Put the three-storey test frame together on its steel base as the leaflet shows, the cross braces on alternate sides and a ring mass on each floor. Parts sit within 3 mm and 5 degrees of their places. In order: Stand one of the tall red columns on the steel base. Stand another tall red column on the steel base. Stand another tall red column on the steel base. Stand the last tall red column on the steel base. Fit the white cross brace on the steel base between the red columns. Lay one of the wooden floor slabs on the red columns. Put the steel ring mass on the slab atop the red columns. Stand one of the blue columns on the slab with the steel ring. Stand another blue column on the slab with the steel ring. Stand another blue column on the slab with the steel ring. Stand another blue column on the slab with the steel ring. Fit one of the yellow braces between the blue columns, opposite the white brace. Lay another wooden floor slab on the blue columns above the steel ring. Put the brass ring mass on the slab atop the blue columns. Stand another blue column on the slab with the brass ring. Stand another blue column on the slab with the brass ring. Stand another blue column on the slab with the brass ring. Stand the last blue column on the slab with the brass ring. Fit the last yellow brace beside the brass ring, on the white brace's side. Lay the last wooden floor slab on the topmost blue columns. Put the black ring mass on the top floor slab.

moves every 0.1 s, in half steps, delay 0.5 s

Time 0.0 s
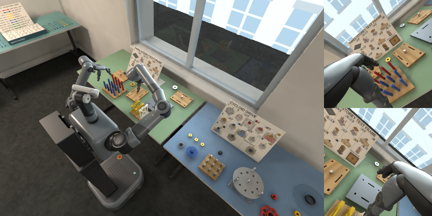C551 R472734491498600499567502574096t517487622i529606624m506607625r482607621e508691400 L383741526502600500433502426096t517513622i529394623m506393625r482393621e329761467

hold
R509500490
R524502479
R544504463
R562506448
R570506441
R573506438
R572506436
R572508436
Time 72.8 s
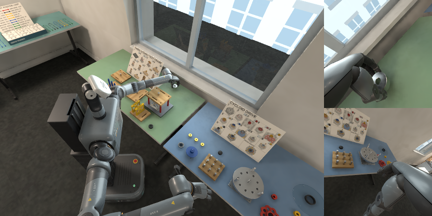C551 R551728298498600500600502506096t517487622i529606623m506607625r482607621e446678259 L541792557503600500416502446043t516485624i526425624m506425624r487460561e447742496

Lr500499499
hold
L497494499
hold
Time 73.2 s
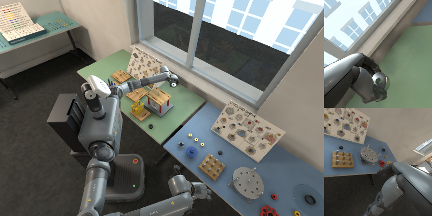C551 R551728298498600500600502506096t517487622i529606623m506607625r482607621e446678259 L537785552503600500411503454043t516485624i526425624m506425624r487459558e439742498

hold
hold
L486480478500510500500
L471460455500520500500e449492512
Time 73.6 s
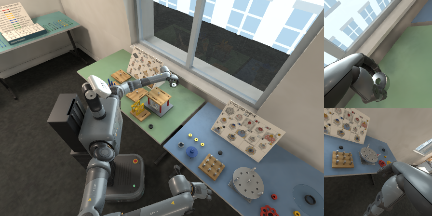C551 R551728298498600500600502506096t517487622i529606623m506607625r482607621e446678259 L537785552503600500411502454043t516485624i526425624m506425624r487458557e439742498

L457444441500530500500e435486515
L452436430498536501500
L448436425498536501500
L447436423498538501500
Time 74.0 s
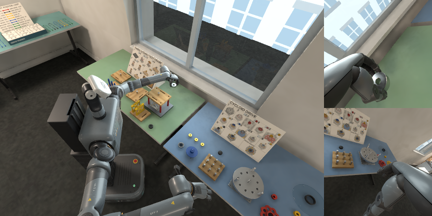C551 R551728298498600500600502506096t517487622i529606623m506607625r482607621e445678259 L537784552502600500411502455043t516485624i526425624m506425624r487458556e439742498

L447436423499538503500
L447436423499538503500
L447438423499538503500
L445442424499538503500
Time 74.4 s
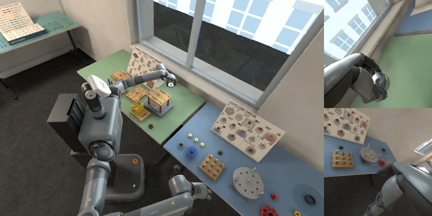C551 R551728298498600500600502506096t517487622i529606623m506607625r482607621e446677259 L528772538503600500403502476043t516485624i526425624m506425624r487458556e425740500

L445446424496538501500
L448452425496538501500t504473494r500499500
L451468428499536503500
L458490436499532503500
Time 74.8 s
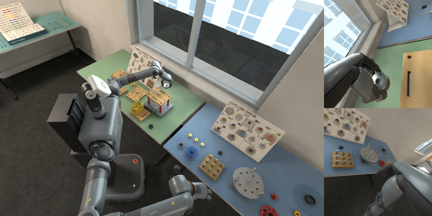C551 R551728298498600500600502506096t517487622i529606623m506607625r482607621e446677259 L516759522502600499400502504043t516485624i526425624m506425624r487458556e413738500

L473514461498520501500
L489528487
L499522496
hold
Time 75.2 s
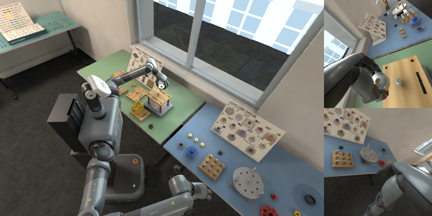C551 R551728298498600500600502506096t517487622i529606623m506607625r482607621e446677259 L505748506502600499405502532043t517485624i526425624m506425624r486457556e406737499

hold
hold
L500502500
L501506502
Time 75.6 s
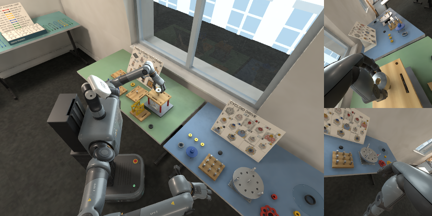C551 R551728298498600500600502506096t517487622i529606623m506607625r482607621e446677259 L500752500501600498410502543043t517485624i526425624m506425624r486457556e402740496

L501508502
L500510500
L499516498
L500524500
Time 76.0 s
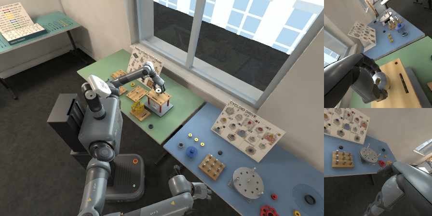C551 R551728298498600500600502506096t517487622i529606623m506607625r482607621e446677259 L500752499501600498410502543043t517485624i526425624m506425624r486457556e402740496

L498532501
L498534501
L498524501
L500512500
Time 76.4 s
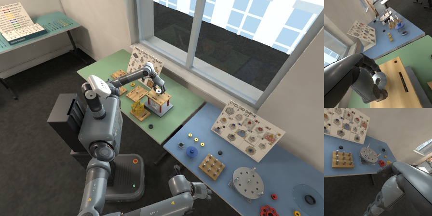C551 R551728298498600500600502506096t517487622i529606623m506607625r482607621e446677259 L500755500501600498410502543043t517485624i526425624m506425624r486457556e401740495

hold
hold
hold
Lt501486498i500507499m500507498
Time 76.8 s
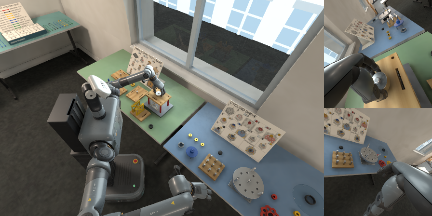C551 R551728298498600500600502506096t517487622i529606623m506607625r482607621e446677259 L500762500501600498410501543043t517485624i526425624m506425624r486457556e400742494

L500500500t499500500i500501500m500501500
Lt500501500i500499500m500499500
Lt500501500i500498500m500498500
Lt500501500i500498500m500498500
Lt500502500i500497500m500497500
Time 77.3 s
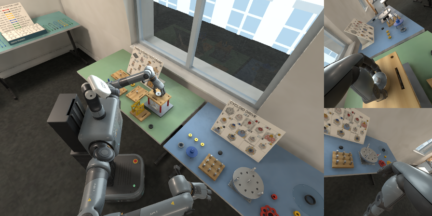C551 R551728298498600500600502506096t517487622i529606623m506607625r482607621e446677259 L500762500501600498410501543044t517485624i526424625m506425624r486457556e399742493

Lt500507500i501492500m500491500r500501504
L500496500t500511500i501487500m500487500r500503506
L500476500t500509500r500503507
L501454497r500501506
L501440497t500501500r500500504
L500438500r500500503
L498460501
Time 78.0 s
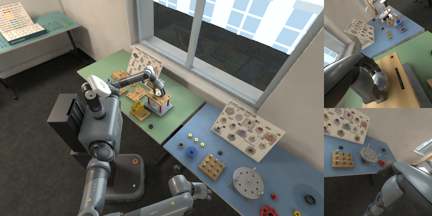C551 R551728298498600500600502506096t517487622i529606623m506607625r482607621e446677259 L500762500501600498410502543053t517489624i527420625m506420625r486457557e399743493

hold
hold
hold
hold
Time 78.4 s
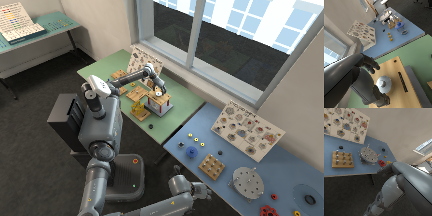C551 R551728298498600500600502506096t517487622i529606623m506607625r482607621e446677259 L500754500501600498410502543072t517498624i528409625m506410625r487460565e401740496

hold
L503502501
hold
hold
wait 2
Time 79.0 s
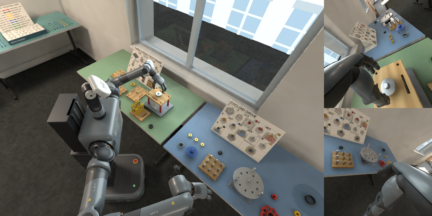C551 R551728298498600500600502506096t517487622i529606623m506607625r482607621e446677259 L500749500501600498410502543072t517498624i528409625m506409625r487460566e403739497

B497500508
B492500521
R499498503 L496500501 B486500537
B481499551
L492498503 B477499562
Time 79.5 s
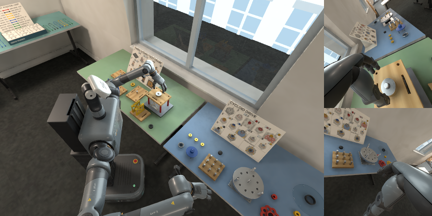C551 R551728298498600500600502506096t517487622i529606623m506607625r482607621e446677259 L501749500501600498410502543072t517498624i528409625m506409625r487460566e403739497

R499498503 B474498568
B472498571
R498500501 B472498572
B473498569
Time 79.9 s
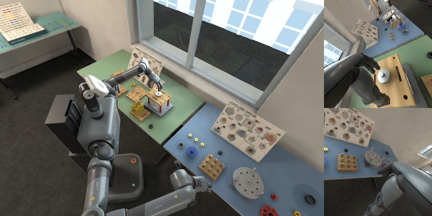C551 R553728308498600500599502513096t517487622i529606623m506607625r482607621e449677261 L488749506501600498407501536072t517498624i528409625m506409625r487460566e394739496

L500500500 B475498563
B478499553
B483499541
R503502497 L504500499 B489499528
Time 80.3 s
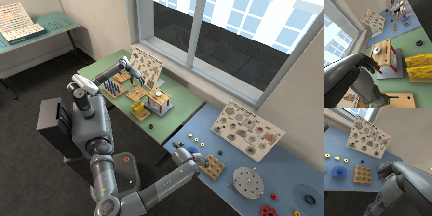C551 R553728338498600500594502533096t517487622i529606623m506607625r482607621e462678269 L448749517501600498401501516072t517498624i528409625m506409625r487460566e360739489

L506500500 B495500514
R505502496 L508500499
R503502497
L502500499
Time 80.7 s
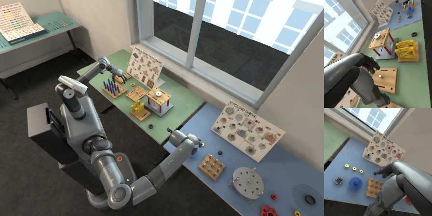C551 R548728364498600499587502550096t517487622i529606623m506607625r482607621e471677280 L412749520502600498400502498072t517498624i528409625m506409625r487460566e329739475

hold
hold
hold
L500500500
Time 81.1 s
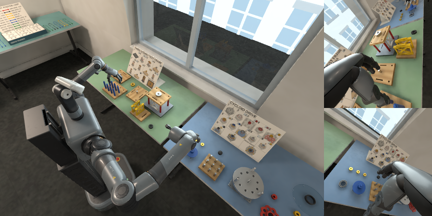C551 R547728368498600499585502553096t517487622i529606623m506607625r482607621e473677283 L405749520502600498400502494072t517498624i528409625m506409625r487460566e321739470

hold
R500500500
Li500501500m500501500
L488504515500496500500t500494500i499507500m500507500
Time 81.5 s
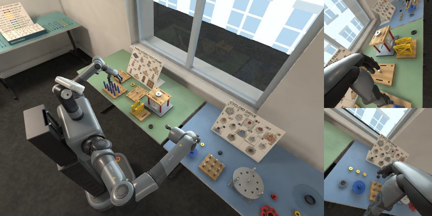C551 R547728368498600499585502553096t517487622i529606623m506607625r482607621e473677283 L405749520502600499400502494072t517498624i528409625m506409625r487460566e321739471

L470512536500492500500t500489500i499512500m500512500
L455516557500490500500t500489500i499512500m500512500
L445518573500486500500t500490500i499512500m500512500
L441520579500484500500t500490500i500505500m500505500
L437522580500484500500t500491500i500505500m500505500
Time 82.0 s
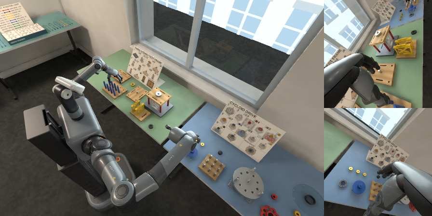C551 R547728368498600499585502553096t517487622i529606623m506607625r482607621e473677283 L405749520502600499400502494072t517498624i528409625m506409625r487460566e321739471

L437524580502484499500t500501500i500502500m500501500
L439528579503486501500t500494499i499507499m500507499r500500499
L445540571501486502500t500498500i500502500m500502500r500500501
L454554561501488502500t500491498i500503499m500503499r500500499
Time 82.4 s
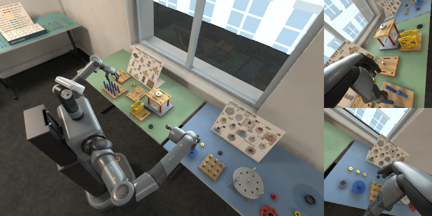C551 R547728368498600500585502553096t517487622i529606623m506607625r482607621e473677283 L396752531502600498401502486048t517487624i526422625m506423625r487460566e321739470

L468556541503492501500t499500500i500499500m500499500r500500501
L486548520t500501500
L498532505
L500512500500498500500
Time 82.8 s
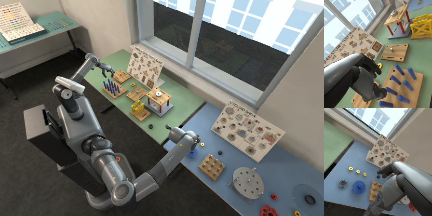C551 R547728368498600500585502553096t517487622i529606623m506607625r482607621e473677283 L383758549502600499403502475037t517481624i526427625m506427624r487460566e322738472

hold
L500500500
L500502500t500499500
L502520499t500495500i500503500m500504500
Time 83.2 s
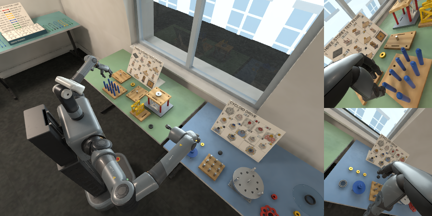C551 R547728368498600499585502553096t517487622i529606623m506607625r482607621e473677283 L376769558502600499405502469031t517476623i526429624m506429624r487460567e324739473

L504548501
L505558502503500501500i500503500
L504552501t500496500i500503500m500504500
L502532499i500503500m500504500
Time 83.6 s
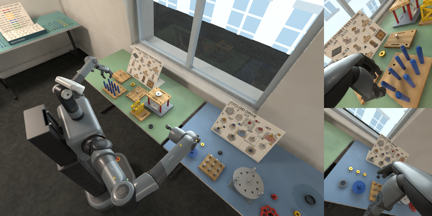C551 R547728368498600499585502553096t517487622i529606623m506607625r482607621e473677283 L376771558502600499405502468032t517478623i526429624m506429624r487460567e324740473

Lt500497500i500503500m500504500
Lt500497500i500503500m500504500
Lt500497500i500503500m500504500
Lt500496500i500503500m500504500
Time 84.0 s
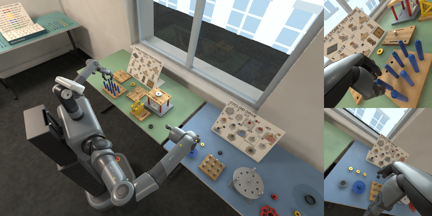C551 R547728368498600499585502553096t517487622i529606623m506607625r482607621e473677283 L376779559502600499405501468024t517473623i525432624m506433624r487460567e325743472

Lt500496500i500503500m500504500
Lt500496500i500503500m500504500
Lt500501500i500503500m500499500
Li500504501
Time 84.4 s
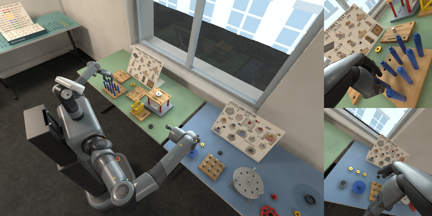C551 R547728368498600499585502553096t517487622i529606623m506607625r482607621e473677283 L377783559502600500405501468017t517470623i525435624m506437624r487460567e326744471

hold
Li500505500
Li499507499
Lt500497499i500503499m500501500
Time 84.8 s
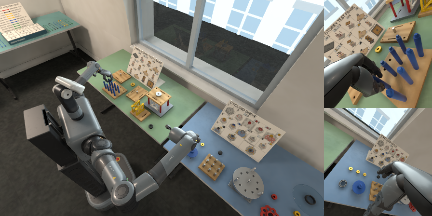C551 R547728368498600499585502553096t517487622i529606623m506607625r482607621e473677283 L377783559502600500405501468011t517467624i525439624m506441625r487460567e326744471

Lt500493498i500503499m500503499r500500498
Lr500500497
Lt500494499
L499494498t500494499i500502499m500504499r500500497
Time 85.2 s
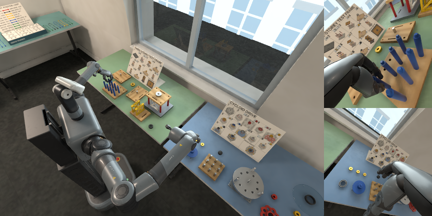C551 R547728368498600499585502553096t517487622i529606623m506607625r482607621e473677283 L377783559502600500405501468011t517469624i524442625m506439624r487460567e326744471

L496486499497502499500t501493498i500503499m500505498r500500497
L498472501r500500497
L504460501t501492498i500503499m500506498r500500497
L516454498t500492498r500500497
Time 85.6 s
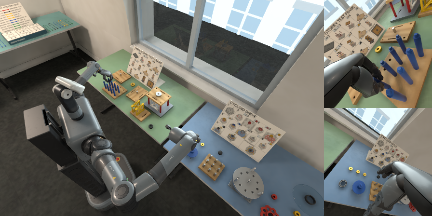C551 R547728368498600499585502553096t517487622i529606623m506607625r482607621e473677283 L377783559502600500405501468007t517466623i524446624m506439625r487460565e326744471

L532454495
L530466495t500491498i500503499m500507497r500499497
L515484499
Lt500491497
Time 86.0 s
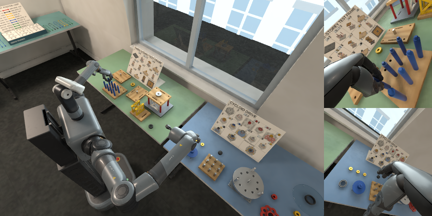C551 R547728368498600499585502553096t517487622i529606623m506607625r482607621e473677283 L376780559502600499405502469005t517465623i524447624m506440625r487460562e326743472

Lt500490497i500503499m500508497r500499499
Lr500498499
L518496496i500504499
L546490492e505496509
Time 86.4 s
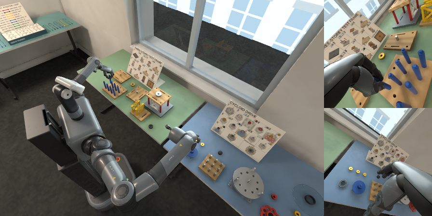C551 R547728368498600499585502553096t517487622i529606623m506607625r482607621e473677283 L381771558502600499405502469005t517465623i524447624m506440625r487460559e326741474

L574482488t501489497m500509496
L593476486502500499500t501489496
L603472484t501488496
L607472485502498499500
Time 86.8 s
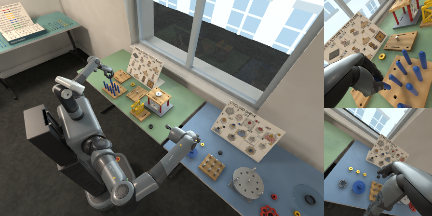C551 R547728368498600499585502553096t517487622i529606623m506607625r482607621e473677283 L382771558502600499405502469004t517465623i524448624m506440625r487458557e326740474

L605472485
L602474482502500499500
L603476478
L602476476502500499500
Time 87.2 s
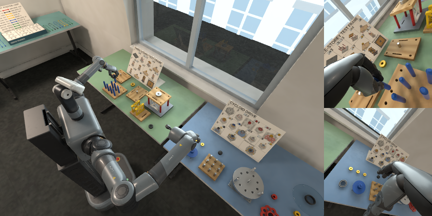C551 R547728368498600499585502553096t517487622i529606623m506607625r482607621e473678283 L396767556502600499405502469004t517465623i524449624m506440625r486457556e329740478

L601474472
L602472470502500499500
L600474466
L598474465
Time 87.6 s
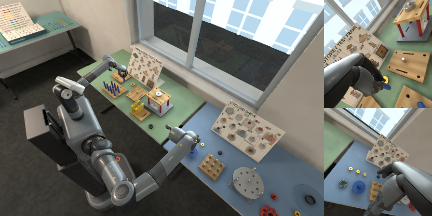C551 R547728368498600499585502553096t517487622i529606623m506607625r482607621e473677283 L419762552502600500405502468004t517464623i524449624m506440625r486457556e339738485

L595474464501498497500
L594474460504498499500
L592476454
L589478453
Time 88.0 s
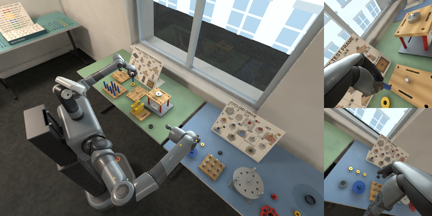C551 R547728368498600499585502553096t517487622i529606623m506607625r482607621e473677283 L442756546501600501405501468003t517464623i524449624m506440625r486457556e351736492

L590478449
L590478442
L588480438502500499500
L586482439
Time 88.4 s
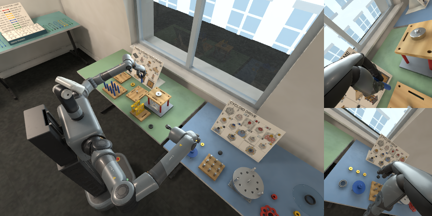C551 R547728368498600499585502553096t517487622i529606623m506607625r482607621e473677283 L463751538501600502406502467003t517464623i524449624m506440625r486457556e366734495

L586484437
L583484434501500497500t500489496i500501499m500510495
L581488430503500497500
L583490430
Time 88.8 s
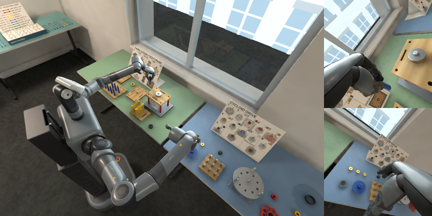C551 R547728368498600499585502553096t517487622i529606623m506607625r482607621e473677283 L483746527501600502406502467003t517464623i524449624m506440625r486457556e383733496

L578498434502500499500
L571508438
L550520456
L522530477
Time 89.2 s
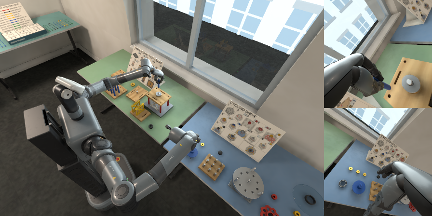C551 R547728368498600499585502553096t517487622i529606623m506607625r482607621e473677283 L502742513501600503406502467003t517464623i524449624m506440625r486457556e399730492

L502526495
L498514501
hold
hold
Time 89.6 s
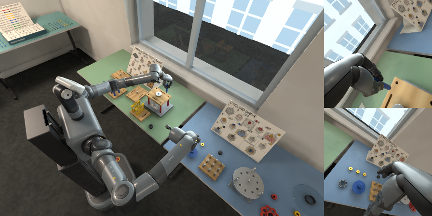C551 R547728368498600499585502553096t517487622i529606623m506607625r482607621e473678283 L520742498501600504406503467003t517464623i524449623m506440625r486457556e414727485

hold
hold
L498502501
L500506500
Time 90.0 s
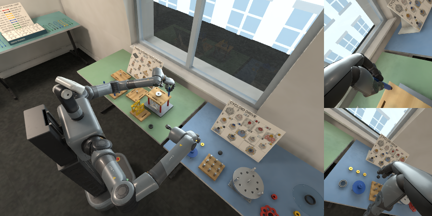C551 R547728368498600499585502553096t517487622i529606623m506607625r482607621e473677283 L523747496502600505406503467003t517464623i524449623m506440625r486457556e416729483

L500510500
L500512500
L500512500
L499510498
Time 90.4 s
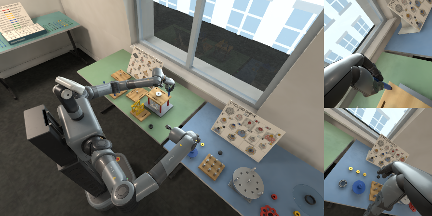C551 R547728368498600499585502553096t517487622i529606623m506607625r482607621e473678283 L523747496502600505406503467003t517464623i524449623m506440625r486457556e416729483

hold
hold
hold
L499500503t500494498i500501500m500505497
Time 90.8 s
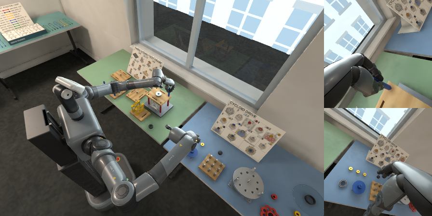C551 R547728368498600499585502553096t517487622i529606623m506607625r482607621e473678283 L523749496502600505406503467003t517464623i524449623m506440625r486457556e415730483

L499498503t500499500i500500501m500501500
Lt500501500i500499500m500499500
Lt500502500i500498500m500499500
Lt500502500i500497500m500498500
